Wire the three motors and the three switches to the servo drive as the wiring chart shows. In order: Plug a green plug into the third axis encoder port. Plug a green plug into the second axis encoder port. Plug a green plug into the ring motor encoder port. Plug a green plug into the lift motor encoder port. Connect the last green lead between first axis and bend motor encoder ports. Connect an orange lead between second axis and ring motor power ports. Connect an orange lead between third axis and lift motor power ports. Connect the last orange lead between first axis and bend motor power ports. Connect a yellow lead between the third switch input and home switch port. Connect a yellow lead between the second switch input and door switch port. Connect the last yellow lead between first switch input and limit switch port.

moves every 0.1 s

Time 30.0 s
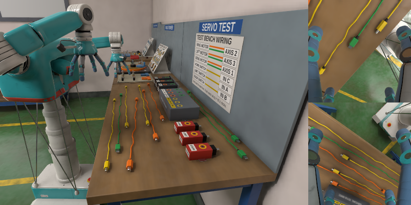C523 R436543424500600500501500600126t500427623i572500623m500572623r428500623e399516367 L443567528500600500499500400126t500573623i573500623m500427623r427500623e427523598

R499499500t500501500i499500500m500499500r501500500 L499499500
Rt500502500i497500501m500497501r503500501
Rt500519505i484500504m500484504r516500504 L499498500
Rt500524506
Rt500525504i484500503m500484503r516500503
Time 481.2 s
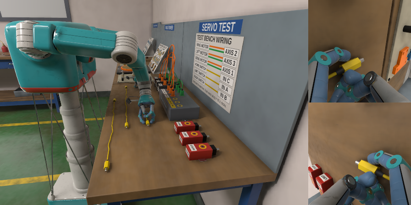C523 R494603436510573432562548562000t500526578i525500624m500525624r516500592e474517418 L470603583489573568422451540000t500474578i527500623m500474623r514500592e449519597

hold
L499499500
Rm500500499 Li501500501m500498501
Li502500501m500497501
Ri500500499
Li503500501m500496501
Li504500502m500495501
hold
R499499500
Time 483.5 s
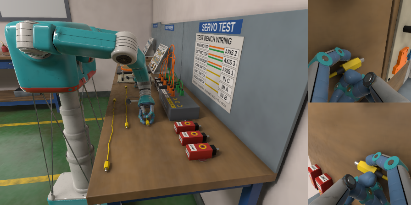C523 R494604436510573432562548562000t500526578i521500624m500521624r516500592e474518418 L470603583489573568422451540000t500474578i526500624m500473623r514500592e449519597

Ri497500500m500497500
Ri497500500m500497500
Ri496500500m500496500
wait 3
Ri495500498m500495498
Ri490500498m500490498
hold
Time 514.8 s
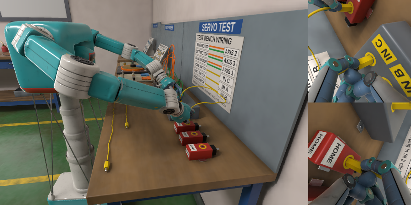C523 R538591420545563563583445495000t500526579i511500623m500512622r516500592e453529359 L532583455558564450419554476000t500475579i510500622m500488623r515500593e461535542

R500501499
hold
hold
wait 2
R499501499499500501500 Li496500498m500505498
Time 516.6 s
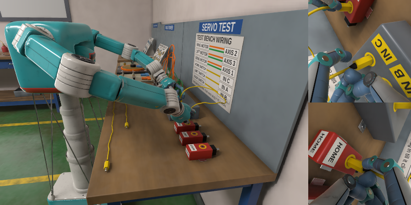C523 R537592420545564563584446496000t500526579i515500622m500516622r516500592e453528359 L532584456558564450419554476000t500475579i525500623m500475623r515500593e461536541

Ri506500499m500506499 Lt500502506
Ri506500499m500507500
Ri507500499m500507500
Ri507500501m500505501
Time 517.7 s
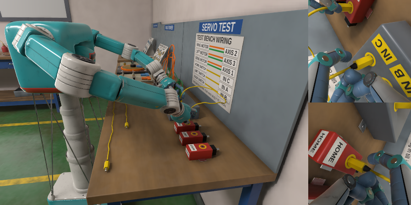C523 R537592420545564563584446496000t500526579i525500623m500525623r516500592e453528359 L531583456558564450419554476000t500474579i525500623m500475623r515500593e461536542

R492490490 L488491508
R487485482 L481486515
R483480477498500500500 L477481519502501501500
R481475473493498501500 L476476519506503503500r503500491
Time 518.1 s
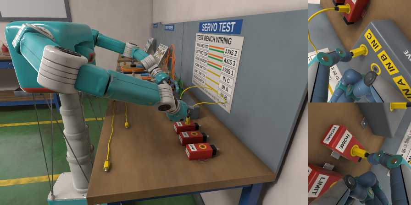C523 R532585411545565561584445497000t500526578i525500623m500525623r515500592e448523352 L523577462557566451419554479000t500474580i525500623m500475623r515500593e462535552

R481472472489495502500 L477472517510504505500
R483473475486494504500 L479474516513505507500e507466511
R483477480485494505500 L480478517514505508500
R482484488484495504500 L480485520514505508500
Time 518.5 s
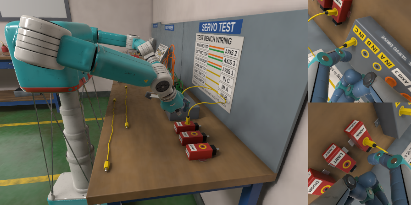C523 R524575401536579549586451516000t500526579i525500623m500525623r516500592e443508347 L514568470546580461412548494000t500474579i525500623m500475623r515500593e465522559

R481492494484495504500 L479492524515505509500
R480496500484495505500e502479504 L478496528515505508500
R480498504484495505500 L477498532514504508500
R480497508485494504500 L476499535514504508500
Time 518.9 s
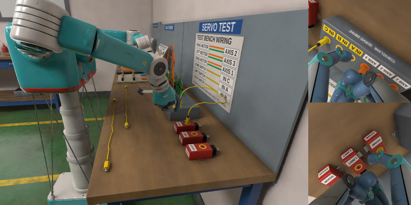C523 R515574401528591530587462533000t500526578i525500623m500525623r516500592e443499349 L504567484533592477407536510000t500474579i525500623m500475623r515500592e465515564

R479498510485494504500 L475499536514505508500e497485517
R480498511484494504500 L475500536514505508500
R480498513484494504500 L475501538514505508500
R480499515485495504500 L475502539514505508500
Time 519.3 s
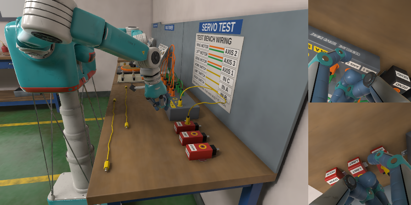C523 R506575405521597510585477548000t500526578i525500623m500525623r516500592e447494352 L492568501521598495405521523000t500474579i525500623m500475623r514500592e463509572

R481499515485495504500 L476500537513505507500
R480499516485494504500 L476501537513505507500
R480500516486494504500 L477503538513505508500
R481499516487495504500 L477505538513505507500e494493515
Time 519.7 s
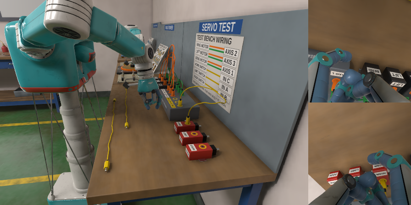C523 R498575411515598490581494558000t500526579i525500623m500525623r516500591e454492360 L482570518510599513406505533000t500474579i525500623m500475623r515500592e460507580

R481499516486495503500 L477505538513505507500
R481499516486495503500e519494527 L477504539512504507500
R482498516487495504500 L477504541512504507500
R482498516487495504500 L477505540512505507500
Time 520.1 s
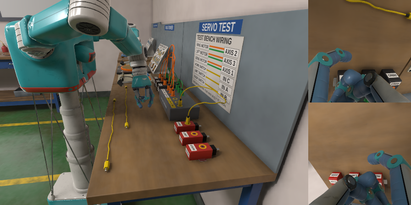C523 R490575418512595471576510564000t500526578i525500623m500525623r516500592e462490371 L472573536501595531409489540000t500474579i525500623m500475623r515500592e456505587

R481500515487495503500 L476506538512504507500
R480500514487495503500 L475506538512504506500
R479501513487496503500 L475506539512504506500
R480504513487496503500 L475507539512504506500
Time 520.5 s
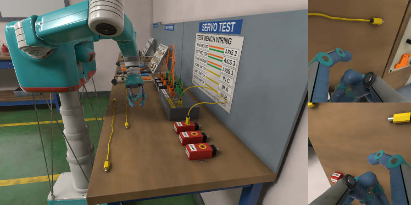C523 R481576424511588453571526566000t500526578i525500623m500525623r516500592e468491385 L461576553495588547413473542000t500474579i525500623m500475623r514500592e452505595

R481507513487496503500 L475509538512504506500e492495511
R481510512488496503500 L475511537511504506500e493492508
R480514512488496503500 L475514536510504506500
R480519511489496503500 L476518534510503506500
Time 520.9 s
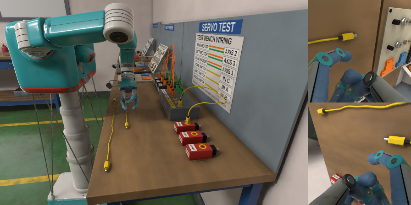C523 R473582428511578438565542564000t500526578i525500623m500525623r516500591e473497401 L450582570491578561419458541000t500474579i525500623m500475623r515500592e448504600

R484522511490496503500e506522535 L480520530509503504500e498509504
R490530507494498502500 L487527519506502503500e505509494
R496533502498499501500 L495532508
R498528499 L499527501
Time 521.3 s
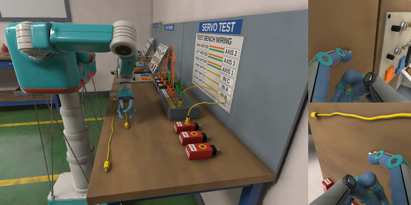C523 R470595430510573432562548562000t500526578i525500623m500525623r516500592e475509412 L445595577489573567422452540000t500474578i525500623m500475623r514500592e448510599

R499519500 L500519500500500500500
R498510500 L499510500
hold
hold
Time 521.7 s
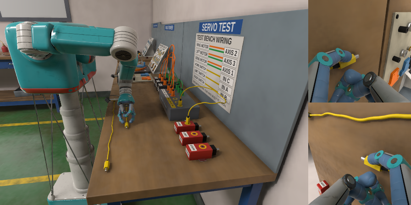C523 R469600430511573433562548562000t500526579i525500623m500525623r516500591e475513412 L445599577489573567422452540000t500474579i525500623m500475623r515500592e449515598

hold
hold
R499499500 L499499501500501500500
R498501499 L499501501500502500500
R498502499 L498502501
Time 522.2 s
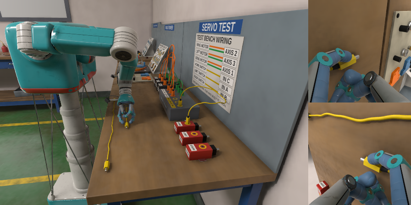C523 R469600430511573433562548562000t500526578i525500623m500525623r516500592e475514412 L445600577490573567423452541000t500474579i525500623m500475623r515500592e449515598

R498502499 L498503501
R499503499 L499503501
R499503500 L500503500
R499502500500499500500 L500502500
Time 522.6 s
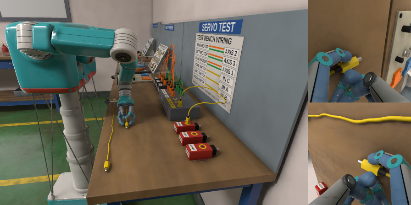C523 R469602430511573433562548562000t500526579i525500623m500525623r516500592e475515413 L445602578490573567423452541000t500474579i525500623m500475623r515500592e449516598

hold
R499499500 L499499499
R499499500
R499500500 L500499500
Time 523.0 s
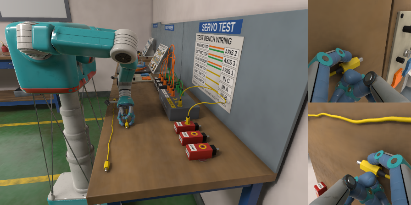C523 R469603430511573433561548563000t500526578i525500623m500525623r516500592e475516413 L445602578490573567423452541000t500474579i525500623m500475623r515500592e449517598

hold
R500500500 L499500500
L499500500
R499499500 L499500500
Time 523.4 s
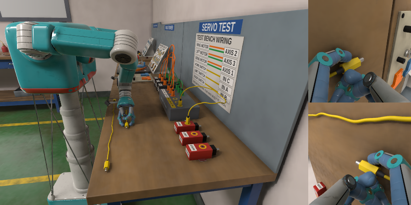C523 R469603430511573433561548563000t500526578i525500623m500525623r516500592e475516413 L445603578490573567423452541000t500474578i525500623m500475623r514500592e449517598

R499499500
R499500500 L499499500
L500500500
R499499500i501500501m500501501 L500499500
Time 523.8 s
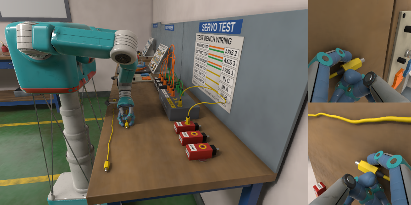C523 R469604430511573433561548563000t500526579i524500623m500524623r516500591e475516413 L445603578490573567423452541000t500474579i525500623m500475623r515500592e449517598

Ri502500501m500502501
Ri503500501m500503501
Ri504500501m500504501
Ri505500501
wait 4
L499499500
hold
hold
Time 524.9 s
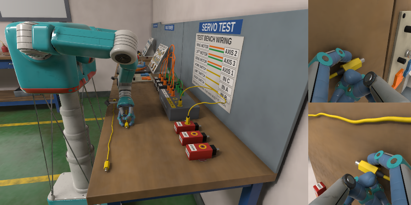C523 R469603430511573433561548563000t500526578i525500623m500524623r516500591e475516413 L445603578490573567423452541000t500474579i525500623m500475623r515500592e449518598

hold
L499499500
hold
L499499501
hold
Lm500499501
Li501500501
Li502500501m500499502
hold
Lm500498501
hold
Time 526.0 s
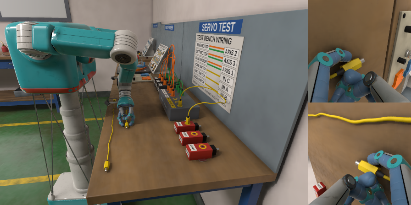C523 R469603430511573433561548563000t500526578i525500623m500524623r516500592e475516413 L445603578490573567423452541000t500474578i525500623m500475623r514500592e449518598

Lm500496500
Li503500500m500496499
Ri495500500m500495500 Lm500495499
Ri494500501m500494501
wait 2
Ri497500500m500497500
Ri497500500m500496500
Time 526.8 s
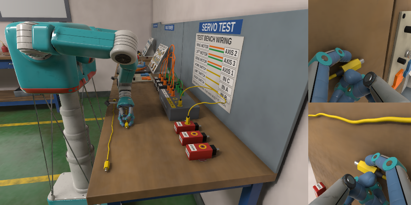C523 R469604430511573433561548563000t500526579i520500624m500520625r516500591e475516413 L445603578490573567423452541000t500474579i525500623m500474622r515500592e449518598

Ri496500500
hold
hold
hold
Ri493500500m500493499
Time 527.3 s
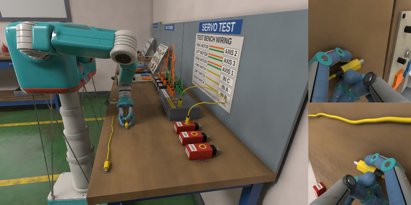C523 R469604430511573433561548563000t500526578i519500625m500519625r516500592e475516413 L445603578490573567423452541000t500474578i525500623m500474622r514500592e449518598

Ri489500497m500489497
hold
hold
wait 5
Li493500501m500506501
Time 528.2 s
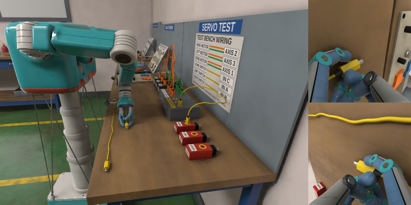C523 R469604430511573433561548563000t500526578i518500626m500519626r516500592e475516413 L445603578490573567423452541000t500474579i525500623m500474622r515500592e449518598

Li494500501
hold
Li497500500
hold
Li498500500m500503500
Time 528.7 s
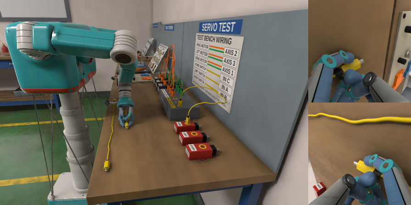C523 R469604430511573433561548563000t500526578i518500626m500519626r516500591e475516413 L445604578490573567423452541000t500474579i520500624m500479623r515500592e449518598

Li497500500
Li496500500m500504500
Li496500500m500504500
hold
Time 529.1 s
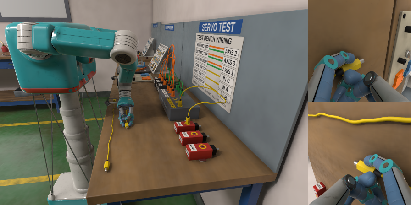C523 R469604430511573433561548563000t500526578i518500626m500519626r516500592e475516413 L445604578490573567423452541000t500474579i519500625m500480624r515500592e449518598

hold
Li491500498m500508500
Li486500494m500514494
hold
Li488500494
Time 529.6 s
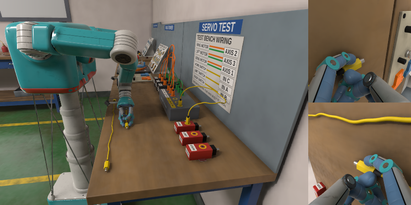C523 R469604430511573433561548563000t500526578i518500626m500519626r516500592e475516413 L445604578490573567423452541000t500474579i517500625m500482624r515500592e449518598

Li489500495m500511494
hold
hold
hold
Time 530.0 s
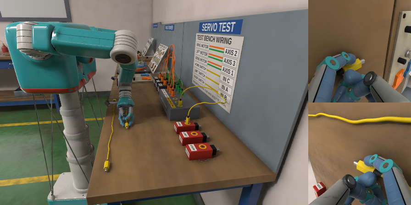C523 R469604430511573433561548563000t500526578i518500626m500519626r516500592e475516413 L445604578490573567423452541000t500474579i517500625m500482624r515500592e449518598

hold
R500492501 L499492500499501499500
R500484502501501500500 L500485499498501499500
R500476502502502500500 L500477497495500499500
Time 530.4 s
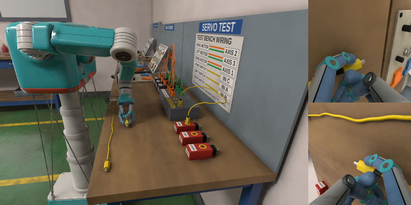C523 R469599431510574434562548563000t500526578i518500626m500519626r516500592e475514412 L445600578491575565423453543000t500474578i517500625m500482623r514500592e448515599

R500472501503502500500 L501471495493499499500
R501469499505503501500 L502469491490499498500
R503468496508504502500 L503469486487499498500
R504471491511504502500 L504472483486498498500
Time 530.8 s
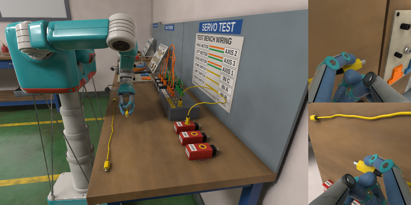C523 R470587430506580441564542564000t500526578i518500626m500519626r516500591e475504404 L446587573493585552421464549000t500474579i517500625m500482623r515500592e442504605

R504475486513503501500 L506476482486497498500
R505479485514503501500 L507480480487497498500
R506482485514503502500 L507482478487497497500
R506484484514503502500 L508484478487497497500
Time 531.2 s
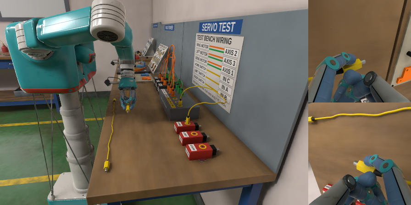C523 R473579424501591459566530569000t500526578i518500626m500519626r516500592e469495385 L450579563494594533417477551000t500474579i517500625m500482623r515500592e438498609

R506485482515503501500 L508485478487497497500
R507487481515503500500 L508486476487497497500
R508488481514504500500 L509486475486497497500e497492500
R509488481514504500500 L510486473486497497500
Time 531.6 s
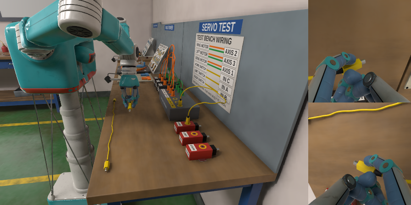C523 R476574416499598480570515570000t500526578i518500626m500519626r516500592e458492366 L454574552498599513414492550000t500474579i517500625m500482623r515500592e436494609

R511488481514504500500 L511486472486496496500
R511489480514505500500 L511487470487496496500
R512489480514505500500 L513487469487496496500
R514490480513505500500 L515488469487496496500
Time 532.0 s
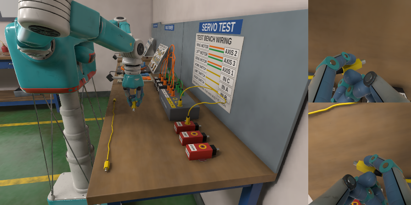C523 R482570408498600502575500566000t500526578i518500626m500519626r516500592e445491352 L460569538504600493411507545000t500474579i517500625m500482623r515500592e437494608

R514491480513505499500 L517489470487496496500
R515492481513506499500 L518489470488496496500
R515493482512506499500 L517490469488496496500
R516493483512506499500 L518492469488495495500e511503490
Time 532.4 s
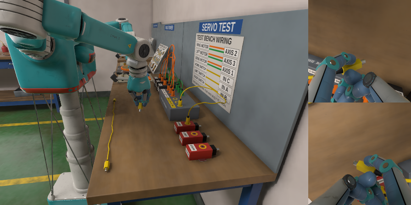C523 R489567400500598521580487558000t500526578i518500626m500519626r516500592e436492346 L469565524511596475409520537000t500474578i517500625m500482623r514500592e441496605

R516494483511506498500 L517494470489495495500
R516495483511507497500 L517495470490495495500
R516497482511507497500 L518496470490494495500
R517498483510507497500 L520498470490494494500
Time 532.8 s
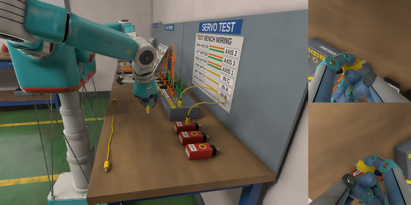C523 R497566393506593537585476547000t500526578i518500626m500519626r516500591e432493343 L478563510521590463408531525000t500474579i517500625m500482623r515500592e447499599

R518499483510508496500 L522500471491493494500
R519500484510509496500 L523500472491493494500
R519503485510510496500 L522501473491493493500
R520504487510511495500 L523502474491492493500e512515483
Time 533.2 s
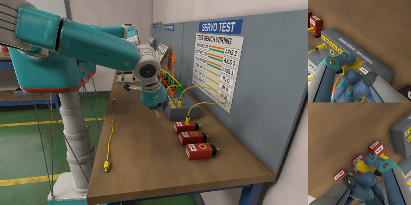C523 R506567387518585549589464530000t500526578i518500626m500519626r516500592e431497341 L488564498533582454410542510000t500474579i517500625m500482623r515500592e453505592

R521505487509511495500e503507501 L524502474492492494500
R522505486508511496500 L525502474492492494500
R524504488508511495500 L526502474492491494500
R523508489507511496500 L525504475493491495500
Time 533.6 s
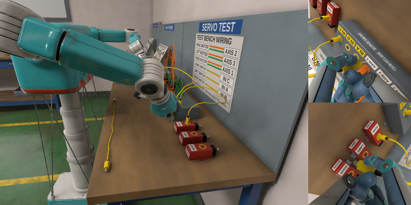C523 R517570381532577555589456509000t500526578i518500626m500519626r516500592e433501342 L500566486546573450414550493000t500474579i515500624m500484623r515500592e458513584

R524508489506512496500 L525504476494491495500
R524508491505512497500 L526504477495491496500
R523508493504512498500e510518503 L526505478496491497500
R524511494503512498500 L528508479497490497500
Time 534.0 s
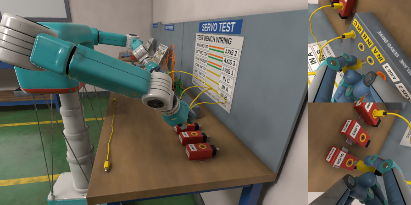C523 R528574378545572553588453490000t500526578i518500626m500519626r516500592e437508343 L513569476557567452418553478000t500474579i515500624m500483623r515500592e462522572

R525514494502513498500 L528510480498489497500
R525517497502513498500 L527514483499489497500
R524518498501511497500e512522509 L526516485499490498500
R519520500500507498500 L520519488499494498500e500513474
